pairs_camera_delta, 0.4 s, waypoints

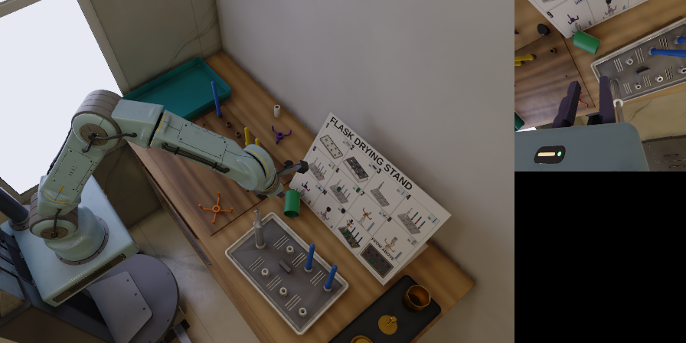R 59 55 1046, 37 34 87, 48 73 -49, 30. Base. Camera 1145, -5 -54 -84

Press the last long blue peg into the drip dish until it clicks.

position x=-64 y=-114 z=+76 rotation rx=-0.8 ry=-10.1 rz=-15.6 | base forward=+0 left=+0 turn_left=+0.0
